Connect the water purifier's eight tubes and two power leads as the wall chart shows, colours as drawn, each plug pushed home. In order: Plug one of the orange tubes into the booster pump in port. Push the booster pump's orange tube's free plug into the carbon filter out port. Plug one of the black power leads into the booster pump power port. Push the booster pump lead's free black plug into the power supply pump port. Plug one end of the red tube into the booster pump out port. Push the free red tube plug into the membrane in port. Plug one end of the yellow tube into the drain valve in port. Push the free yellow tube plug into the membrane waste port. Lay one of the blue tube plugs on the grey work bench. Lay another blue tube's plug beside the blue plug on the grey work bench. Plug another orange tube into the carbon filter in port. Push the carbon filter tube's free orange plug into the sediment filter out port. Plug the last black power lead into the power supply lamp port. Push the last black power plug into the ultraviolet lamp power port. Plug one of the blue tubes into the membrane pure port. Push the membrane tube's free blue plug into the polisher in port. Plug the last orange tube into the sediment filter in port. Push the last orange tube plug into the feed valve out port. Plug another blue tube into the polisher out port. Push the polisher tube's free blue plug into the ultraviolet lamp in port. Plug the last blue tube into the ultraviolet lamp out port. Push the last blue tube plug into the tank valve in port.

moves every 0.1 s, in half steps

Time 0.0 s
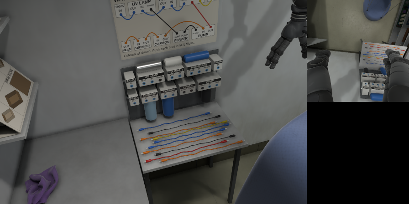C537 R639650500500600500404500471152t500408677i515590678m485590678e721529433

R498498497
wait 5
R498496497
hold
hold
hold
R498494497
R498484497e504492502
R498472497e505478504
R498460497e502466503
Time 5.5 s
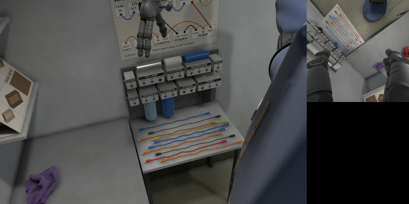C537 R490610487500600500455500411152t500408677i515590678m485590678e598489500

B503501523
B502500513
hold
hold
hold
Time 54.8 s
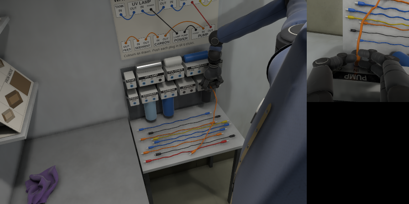C537 R573742583498600509404501471002t500486658i515508661m485512660e652594529

R495496515
R501496497
R498496497
hold
hold
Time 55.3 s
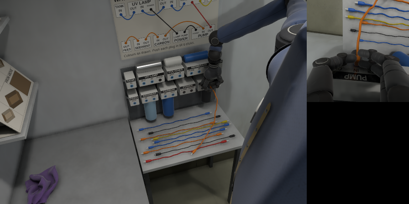C537 R573742583498600509404501471002t500486658i515508661m485512660e652594529

hold
hold
R501496497
hold
hold
hold
R501496497
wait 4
Rt500511493i500491493m500490495
Rt500503497i500501496m500498498
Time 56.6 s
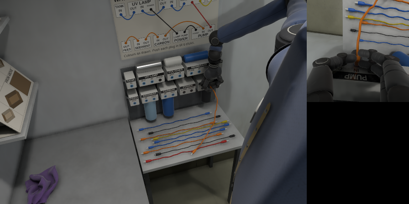C537 R573742583498600509404501471002t500486658i515509661m485512660e653594529

Rt500495501i500509499m500505500
Rt500494501i500509499m500507500
Rt500494501i500508499m500507500
Ri500504499
Rt500499500i500501500m500501500
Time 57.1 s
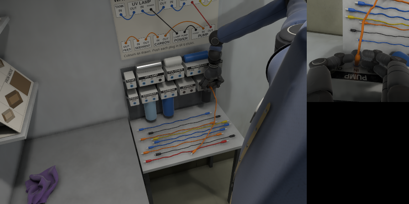C537 R573742583498600509404501471018t500479659i515520660m485520660e653594529

R502494496
R500478488
R498460478500498500500
R496456448502488499500
R495464416501474497500
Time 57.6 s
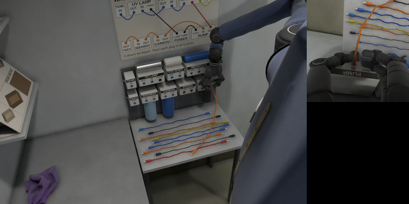C537 R573735575498600510407501464017t500479659i515519660m485519660e658593526

R492472392500456496500
R493480379497442495500
R482494377496434493500e507500496
R468508381496428493500e484508508
R455524394496426493500
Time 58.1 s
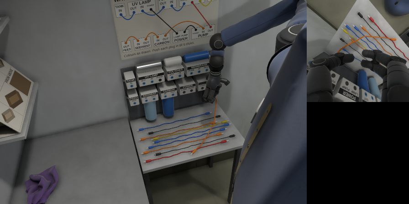C537 R568733547498600508437505423017t500479659i515519660m485519660e662593524

R451540406496424493500
R443552420497424495500
R436558431496426498500
R435564437496426498500
R437566436496428498500
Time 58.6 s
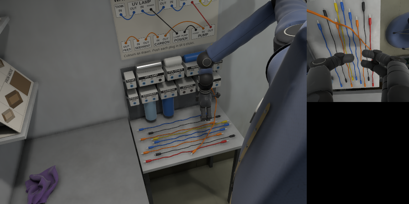C537 R550750524500600503511503401017t500479659i515519660m485519660e639597534

R433570431496428498500e385532531
R435572425497428499500e379534526
R439566420497438499500
R451556417497450499500
R465548425498462501500
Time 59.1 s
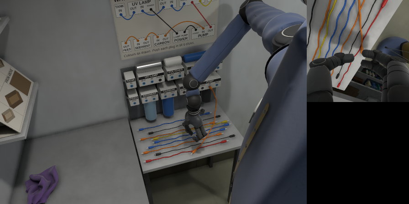C537 R535767506501600501561500420017t500479659i515519660m485519660e607607540

R478542438499476503500
R489536460501488502500
R497532480
R500520493
R501504497
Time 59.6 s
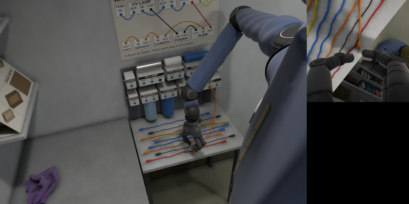C537 R531778497500600501570501428017t500479659i515519660m485519660e596615540

hold
hold
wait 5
R502498499
hold
hold
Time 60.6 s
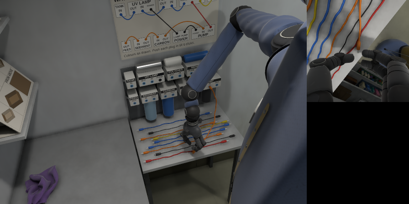C537 R532778497500600501570501428017t500479659i515519660m485519660e597614540

R510516505
R519536512497502499500e498514497
R521548511e500522496
R515548509498502501500e512534493
R513542506
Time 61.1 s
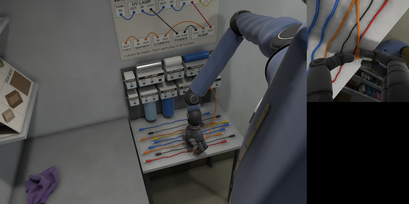C537 R536789500501600499569499427017t500479659i515519660m485519660e597620539

R507530500
R502514496
R501502497
hold
Rt500505500i500496500m500496500
Rt500506500i500495500
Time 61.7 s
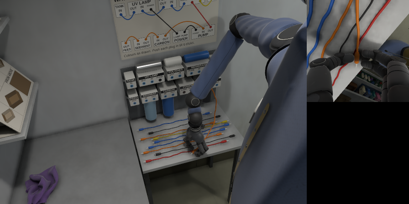C537 R536792500500600499569499427016t500480659i515519660m485518660e597622538

Ri500495500m500495500
Rt500504500i500495500m500495500
Rt500503500i500495500m500495500
Rt500499500i500495500m500501500
Rt500501498i500499499m500499499
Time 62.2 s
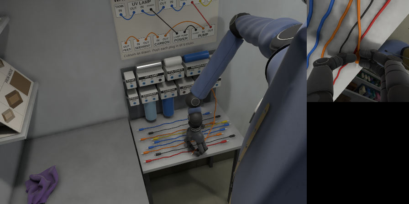C537 R536792500500600499569499427005t500485660i515512661m485513660e597622538

Rt500504497i500498498m500497499
Rt500506496i500497497m500496498
Rt500504498i500497498m500497499
Rt500505497m500496498
hold
